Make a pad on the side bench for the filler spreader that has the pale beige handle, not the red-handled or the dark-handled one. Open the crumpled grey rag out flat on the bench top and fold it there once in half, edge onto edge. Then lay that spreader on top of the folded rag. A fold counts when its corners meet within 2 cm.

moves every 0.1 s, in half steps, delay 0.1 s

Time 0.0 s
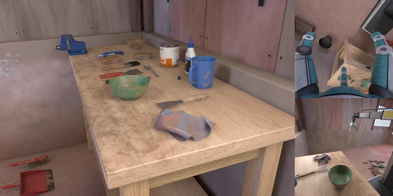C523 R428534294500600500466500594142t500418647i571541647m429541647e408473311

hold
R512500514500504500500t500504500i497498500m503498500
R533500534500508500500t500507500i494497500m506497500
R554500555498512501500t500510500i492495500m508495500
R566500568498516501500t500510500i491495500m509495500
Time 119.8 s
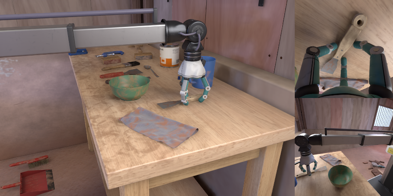C523 R539590459500600500541500409048t500472646i531518646m472516646e514529452

Ri496497500m503498500
Rt500505500m503498500
Rt500505500i497497501m503498501
Rt500505500i497497501m503498501
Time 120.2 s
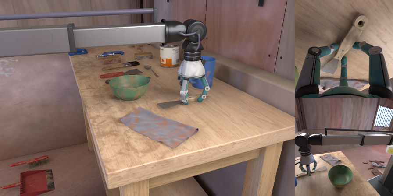C523 R538590459500600501541501409042t500475647i528517646m475515646e514529452

R502502496t500500499i496497500m499500500
Rt500508497i491494497m508495497
Rt500517493i481489492m518490492
Rt500524489i473485486m526485486
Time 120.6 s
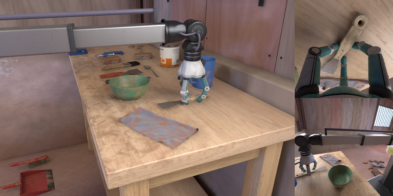C523 R538590459500600501541501409033t500476646i522514645m480514645e514529452

Ri481486489m520485488
Rt500523489i490486494m511484492
Rt500524489i498486497m505483495
Ri499485497m504482495
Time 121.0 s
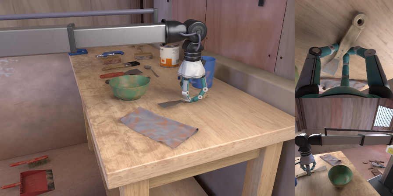C523 R538590459500600501541501409021t500477646i510513641m491513642e514529452

hold
Ri499484496m503481493
R502498496i489488492m511486491
R501486497e499484503
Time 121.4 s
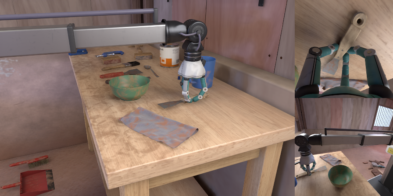C523 R539590459500600501541501409021t500476647i511512642m491512642e514529452

R501468497e499468503
R500458500e499460503
R500464500e499464503
R500480500e499480503
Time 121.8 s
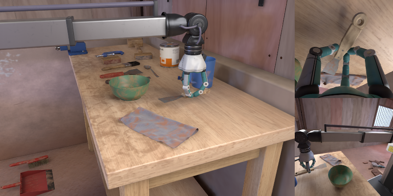C523 R539583458500600500541500409021t500477646i509513642m491513642e514522452

hold
hold
R493500488500510500500
R483500473500520500500
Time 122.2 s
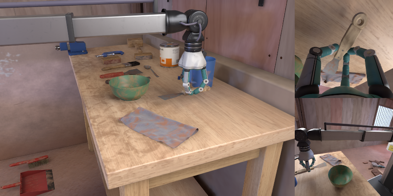C523 R538583458500600500539500408020t500477646i509513642m492513642e514521452

R475500459500528500500
R470500455500534500500
R468498451500538500500
R467498450500538500500
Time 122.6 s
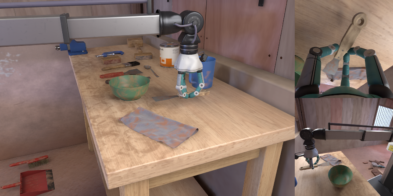C523 R532583449500600500516500401020t500477646i509513642m492513642e507521443

R470500450500538500500
R471500452500538500500
R470500450500536500500
R467500450498536501500
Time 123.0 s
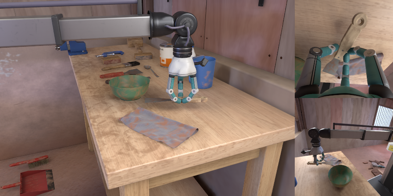C523 R526582438500600501488501401020t500477646i509513642m492513642e501521434

R468500451498536501500
R470500450500538500500
R470500450500538500500
R468500451500538500500
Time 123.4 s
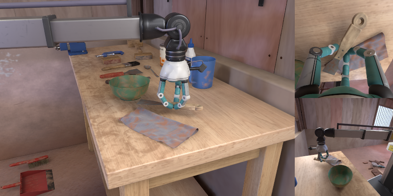C523 R519583427500600500462500408020t500477646i509513642m492513642e494521424

R468500451500536500500
R468500451499536498500
R470500450497536499500
R471500452498536501500
